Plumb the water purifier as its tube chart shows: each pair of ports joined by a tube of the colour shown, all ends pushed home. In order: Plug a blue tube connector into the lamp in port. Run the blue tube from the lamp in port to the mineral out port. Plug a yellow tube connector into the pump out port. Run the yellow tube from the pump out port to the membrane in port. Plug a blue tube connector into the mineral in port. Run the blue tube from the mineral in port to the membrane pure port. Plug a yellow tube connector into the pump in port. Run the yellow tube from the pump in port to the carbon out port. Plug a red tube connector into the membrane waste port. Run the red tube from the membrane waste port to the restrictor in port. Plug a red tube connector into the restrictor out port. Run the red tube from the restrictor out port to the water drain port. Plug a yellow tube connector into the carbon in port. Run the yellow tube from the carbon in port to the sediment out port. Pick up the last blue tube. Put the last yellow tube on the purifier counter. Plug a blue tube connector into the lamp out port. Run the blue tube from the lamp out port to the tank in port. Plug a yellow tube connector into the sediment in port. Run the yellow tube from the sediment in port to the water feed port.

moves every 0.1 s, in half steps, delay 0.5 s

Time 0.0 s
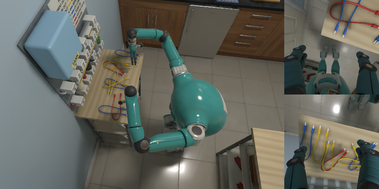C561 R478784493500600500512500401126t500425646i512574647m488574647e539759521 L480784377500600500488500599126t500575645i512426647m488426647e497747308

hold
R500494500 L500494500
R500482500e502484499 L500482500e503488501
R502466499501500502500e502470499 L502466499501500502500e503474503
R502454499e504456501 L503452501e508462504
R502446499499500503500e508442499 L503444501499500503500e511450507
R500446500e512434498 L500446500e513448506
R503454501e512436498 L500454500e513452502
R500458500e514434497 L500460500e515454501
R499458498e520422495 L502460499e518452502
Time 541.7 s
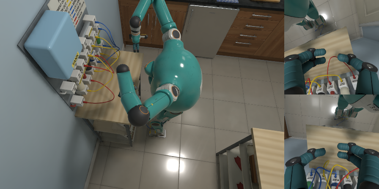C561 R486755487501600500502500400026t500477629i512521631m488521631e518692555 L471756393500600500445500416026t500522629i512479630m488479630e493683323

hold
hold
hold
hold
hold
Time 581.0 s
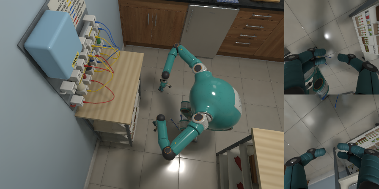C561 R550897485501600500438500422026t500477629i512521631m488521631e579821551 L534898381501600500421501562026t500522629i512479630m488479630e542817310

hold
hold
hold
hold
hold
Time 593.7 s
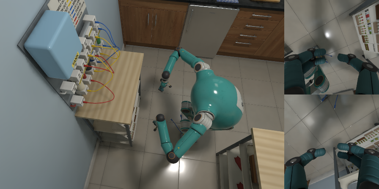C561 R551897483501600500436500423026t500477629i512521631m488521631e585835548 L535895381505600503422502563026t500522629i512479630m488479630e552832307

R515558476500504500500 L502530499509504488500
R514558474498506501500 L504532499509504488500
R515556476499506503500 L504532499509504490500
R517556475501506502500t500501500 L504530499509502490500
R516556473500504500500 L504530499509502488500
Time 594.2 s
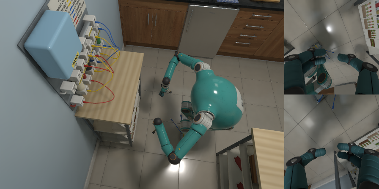C561 R553913476501600500433501426025t500478629i512521631m488521631e585847542 L536903381515598511425505566026t500522629i512479630m488479630e554835306

R517556475500504500500 L502532499509504488500
R517556475500504500500 L504532499509504490500
R517556475500506500500t500502499i500498499m500498499 L504532499509504490500
R517556477t500499500i500499500m500499500 L501532497509504488500
R519556476499504503500t500500501 L504532499509504488500
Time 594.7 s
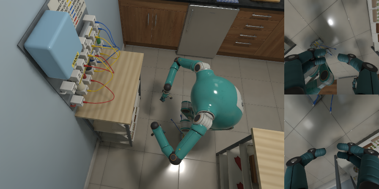C561 R558929469500600500429500430024t500479629i512520631m488520631e588859535 L537912380526595518428507569026t500522629i512479630m488479630e556839306

R519556474499504503500t500499500 L504532501509504490500
R520554474500504500500t500502499i500498499m500499499 L504532501509504490500
R522554471500504500500t500501500i500499500m500500501e510526469 L504532499509502488500
R524552470498504501500t500502499i500498499m500498499 L504532499509502488500
R524550472t500499501i500500501m500501501 L504532499509504490500
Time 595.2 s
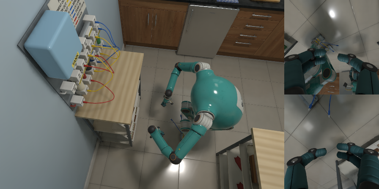C561 R562945462501600500426500433022t500480629i512519630m488519630e591868528 L538920380538589525432509572026t500522629i512479630m488479630e557845308

R527552474498502501500t500502500i500499500m500499500 L504532499509504490500
R525552474498504501500t500499500i500501500m500500501 L502532499509504488500
R527550474t500502499i500498499m500498499 L504532499509504488500
R529550473t500501500i500499500m500499500 L504532499509504490500
R529552473498502501500 L502528499507504491500
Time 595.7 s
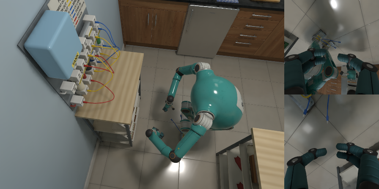C561 R568960454500600499424500435020t500481629i512518630m488518630e595876519 L540929380548582531435509575026t500522629i512479630m488479630e558851312

R527550474498504501500t500499500i500501500 L500522500506502494500
R529550473t500500501i500500501 L502516499502502495500
R529552473e513516457 L502512499501502497500
R527552475500502500500 L500506500502500499500
R526548476
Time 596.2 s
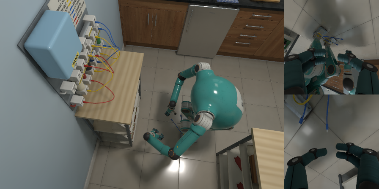C561 R575974447500600498422499437018t500482629i512517630m488517630e600882509 L541938380557574536439509579026t500522629i512479630m488479630e558858319

R526542478
R524536483498500501500
R517526488
R510518492
R505508496
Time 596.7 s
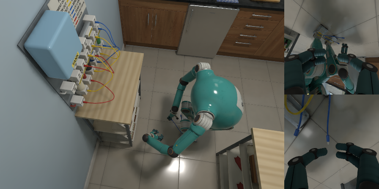C561 R583989439500600498421499439019t500482630i512517631m488517631e604887496 L541941380560571537440509580026t500522629i512479630m488479630e557860322

hold
R500500500
hold
hold
hold
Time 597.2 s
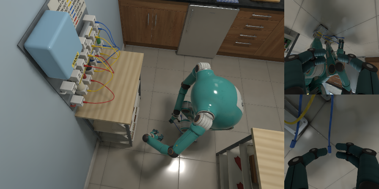C561 R587997436500600497421498439018t500482630i512517631m488517631e607889490 L541941380560571537440509579026t500522629i512479630m488479630e557860321

hold
hold
hold
hold
hold
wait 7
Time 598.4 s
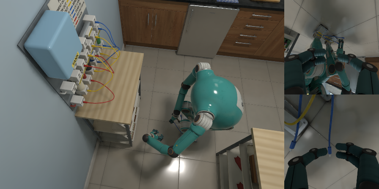C561 R587997436500600497421498439018t500482630i512517631m488517631e607889490 L541941380560571537440509579026t500522629i512479630m488479630e557860321

hold
hold
hold
hold
hold
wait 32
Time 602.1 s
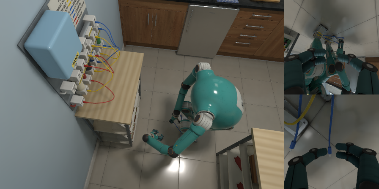C561 R587997436500600497421498439018t500482630i512517631m488517631e607889490 L541941380560571537440509579026t500522629i512479630m488479630e557860321

hold
hold
hold
hold
hold
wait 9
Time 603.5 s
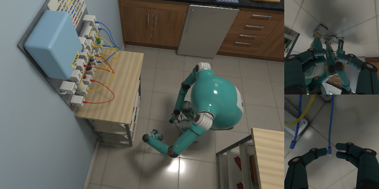C561 R587997436500600497421498439018t500482630i512517631m488517631e607889490 L541941380560571537440509579026t500522629i512479630m488479630e557860321

hold
hold
hold
hold
hold
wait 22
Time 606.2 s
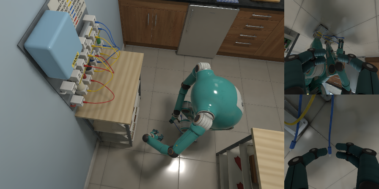C561 R587997436500600497421498439018t500482630i512517631m488517631e607889490 L541941380560571537440509579026t500522629i512479630m488479630e557860321

hold
hold
hold
hold
hold
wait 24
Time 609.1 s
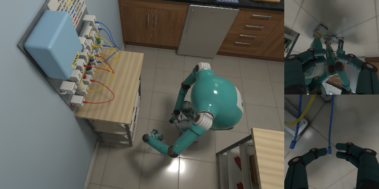C561 R587997436500600497421498439018t500482630i512517631m488517631e607889490 L541941380560571537440509579026t500522629i512479630m488479630e557860321

hold
hold
hold
hold
hold
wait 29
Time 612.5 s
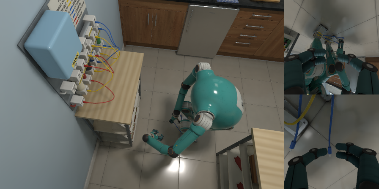C561 R587997436500600497421498439018t500482630i512517631m488517631e607889490 L541941380560571537440509579026t500522629i512479630m488479630e557860321

hold
hold
hold
hold
hold
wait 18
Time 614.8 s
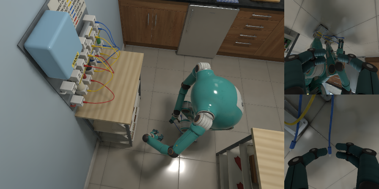C561 R587997436500600497421498439018t500482630i512517631m488517631e607889490 L541941380560571537440509579026t500522629i512479630m488479630e557860321

hold
hold
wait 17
Re475494500
Re454488501
Re448486497
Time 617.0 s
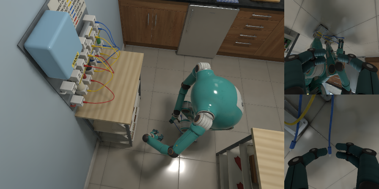C561 R587997436500600497421498439018t500482630i512517631m488517631e607889490 L541941380560571537440509579026t500522629i512479630m488479630e557860321

Re449484493
Re450482490
Re450482486
Re453482481
Re456480477
R500500500e456480473
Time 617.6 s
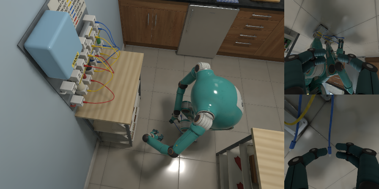C561 R587997436500600497421498439018t500482630i512517631m488517631e596885490 L541941380560571537440509579026t500522629i512479630m488479630e557860322

Re460480470
Re463480467
Re468478463
Re471478461
Re475480458
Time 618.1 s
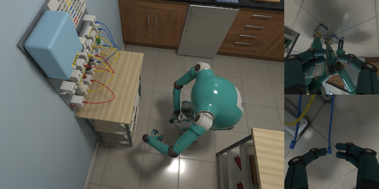C561 R587997436500600497421498439018t500482630i512517631m488517631e584880484 L541941380560571537440509579026t500522629i512479630m488479630e557860322

Re478480457
Re484480455
R500502500e490486461
R503506501500502500500
R504510501
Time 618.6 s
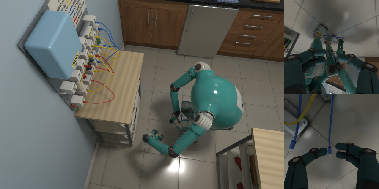C561 R587997436500600497421498439018t500482630i512517631m488517631e575875474 L541941380560571537440509579026t500522629i512479630m488479630e557860322

R506516500503504501500
R508520499503504501500
R507522502501504502500
R505522502501504502500
R503522501501504502500
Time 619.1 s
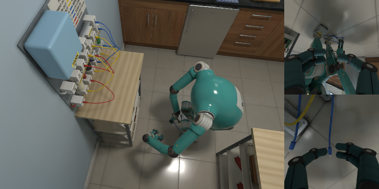C561 R588998436500600497420498440018t500482630i512517631m488517631e574872467 L541941380560571537440509579026t500522629i512479630m488479630e557860321

R502522499
R500520500
R500514500
R500510500
R500506500
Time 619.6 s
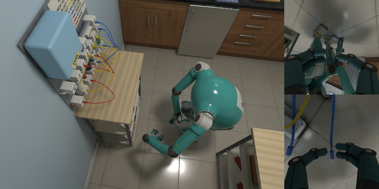C561 R589999436498600498418498443018t500482630i512517631m488517631e581877466 L541941380560571537440509579026t500522629i512479630m488479630e557860321

hold
hold
hold
hold
hold
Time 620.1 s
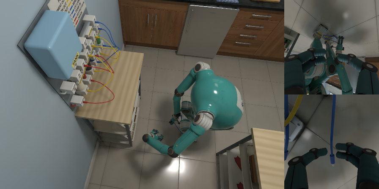C561 R589999436498600498418497443018t500482630i512517631m488517631e587880465 L541941380560571537440509579026t500522629i512479630m488479630e557860321

hold
hold
hold
hold
hold
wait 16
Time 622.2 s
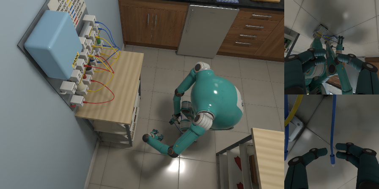C561 R589999436498600498418497443018t500482630i512517631m488517631e587880465 L541941380560571537440509579026t500522629i512479630m488479630e557860321

hold
hold
hold
hold
hold
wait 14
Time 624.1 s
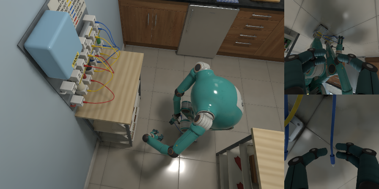C561 R589999436498600498418497443018t500482630i512517631m488517631e587880465 L541941380560571537440509579026t500522629i512479630m488479630e557860321

hold
hold
hold
hold
hold
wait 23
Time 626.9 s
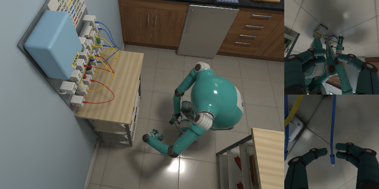C561 R589999436498600498418497443018t500482630i512517631m488517631e587880465 L541941380560571537440509579026t500522629i512479630m488479630e557860321

hold
hold
hold
hold
hold
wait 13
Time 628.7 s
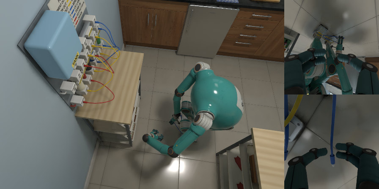C561 R589999436498600498418497443018t500482630i512517631m488517631e587880465 L541941380560571537440509579026t500522629i512479630m488479630e557860321

hold
hold
hold
hold
hold
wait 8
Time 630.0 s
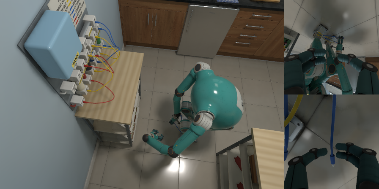C561 R589999436498600498418497443018t500482630i512517631m488517631e587880465 L541941380560571537440509579026t500522629i512479630m488479630e557860321

hold
hold
hold
hold
hold
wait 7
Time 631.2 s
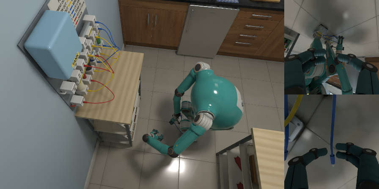C561 R589999436498600498418497443018t500482630i512517631m488517631e587880465 L541941380560571537440509579026t500522629i512479630m488479630e557860321

hold
hold
hold
hold
hold
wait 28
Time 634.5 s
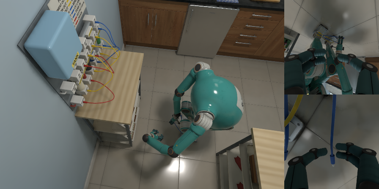C561 R589999436498600498418497443018t500482630i512517631m488517631e587880465 L541941380560571537440509579026t500522629i512479630m488479630e557860321

hold
hold
hold
hold
hold
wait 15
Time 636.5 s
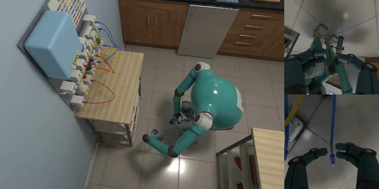C561 R589999436498600498418497443018t500482630i512517631m488517631e587880465 L541941380560571537440509579026t500522629i512479630m488479630e557860321

hold
hold
hold
hold
hold
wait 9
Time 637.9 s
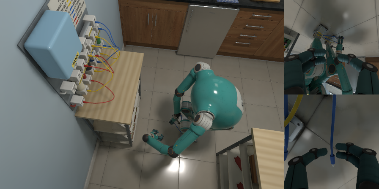C561 R589999436498600498418497443018t500482630i512517631m488517631e587880465 L541941380560571537440509579026t500522629i512479630m488479630e557860321

hold
hold
hold
hold
hold
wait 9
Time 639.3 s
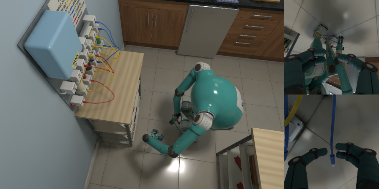C561 R589999436498600498418497443018t500482630i512517631m488517631e587880465 L541941380560571537440509579026t500522629i512479630m488479630e557860321

hold
hold
hold
hold
hold
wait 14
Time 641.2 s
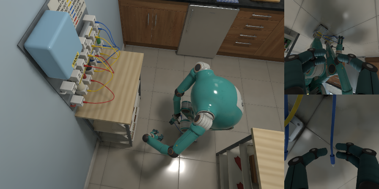C561 R589999436498600498418497443018t500482630i512517631m488517631e587880465 L541941380560571537440509579026t500522629i512479630m488479630e557860321

hold
hold
hold
hold
hold
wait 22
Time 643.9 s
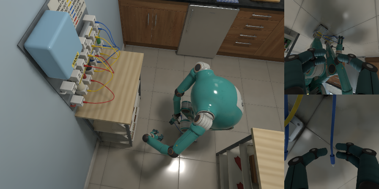C561 R589999436498600498418497443018t500482630i512517631m488517631e587880465 L541941380560571537440509579026t500522629i512479630m488479630e557860321

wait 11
Rt500505500i500495500m500495500
hold
Rt500502500i500498500m500498500
Rt500501498i500498498m500499499
Rt500501500i500499500m500498500
Rt500500499i500498499m500498499
Rt500502499i500497499m500497499
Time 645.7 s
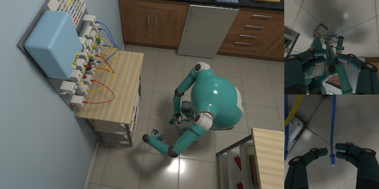C561 R589999436498600498418497443012t500485630i512514631m488515631e587880465 L541941380560571537440509579026t500522629i512479630m488479630e557860321

Rt500501500i500499500m500499500
Rt500501500i500499500
Rt500501501i500499501m500499501
Rt500504501i500496501m500496501
Ri500495500
Rt500505500i500495500m500495500
Rt500504500i500496500m500495500
Rt500504500i500495500m500495500
Rt500504500i500495500m500495500
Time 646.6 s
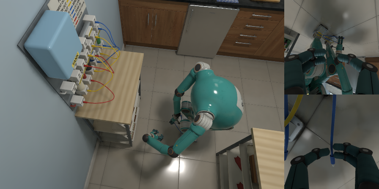C561 R589999436498600498418497443005t500488629i512510631m488511631e587880465 L541941380560571537440509579026t500522629i512479630m488479630e557860321

Rt500504500i500495500m500495500
Rt500505500
R500502500t500501498i500498498m500499499
Rt500504497i500496497m500497498
Rt500506495i500494496m500495497
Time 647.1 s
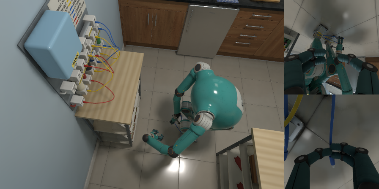C561 R589999436498600498418497443000t500494630i512504631m488504631e586880465 L541941380560571537440509579026t500522629i512479630m488479630e557860321

hold
hold
hold
hold
hold
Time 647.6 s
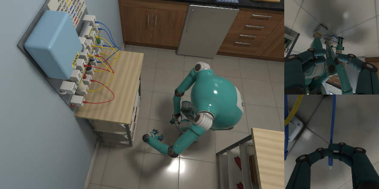C561 R589999436498600498418498443000t500497629i512500630m488500629e587880465 L541941380560571537440509579026t500522629i512479630m488479630e557860321

hold
hold
hold
hold
hold
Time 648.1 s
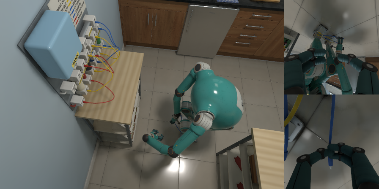C561 R589999436498600498418497443000t500498628i512499629m488499629e587880465 L541941380560571537440509579026t500522629i512479630m488479630e557860321

hold
hold
hold
hold
hold
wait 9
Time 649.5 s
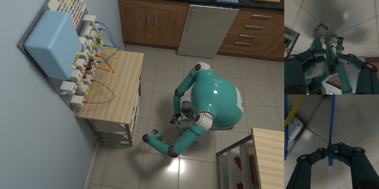C561 R589999436498600498418497443000t500498628i512499629m488499629e587880465 L541941380560571537440509579026t500522629i512479630m488479630e557860321

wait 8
R499500503
R496500506
R493500509e498502513
R493500509
R493502509
R489502510e497502516
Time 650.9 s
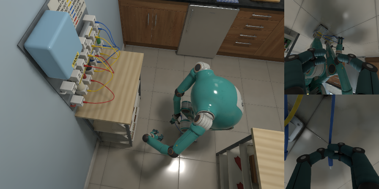C561 R589999436498600498418497443000t500498628i512499629m488499629e587880465 L541941380560571537440509579026t500522629i512479630m488479630e557860321

R488500513
R490500514
R489502512e501502515
R491502512
R491500512
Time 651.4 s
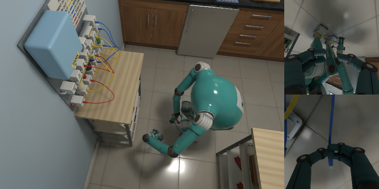C561 R587999438498600498418497443000t500498628i512499629m488499629e586880468 L541941380560571537440509579026t500522629i512479630m488479630e558860321

R489500512e500502517
R489500512
R491502512
R489502512e500502513
R493500511
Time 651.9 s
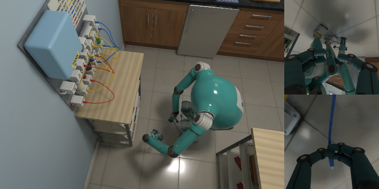C561 R585999442498600499418498443000t500498628i512499629m488498629e585880472 L541941380560571537440509579026t500522629i512479630m488479630e557860321

R496500508t500503499i500497499
R497500503t500502499i500498499e505502509
Rm500500501
Rt500501500i500499500m500501501
R499500498
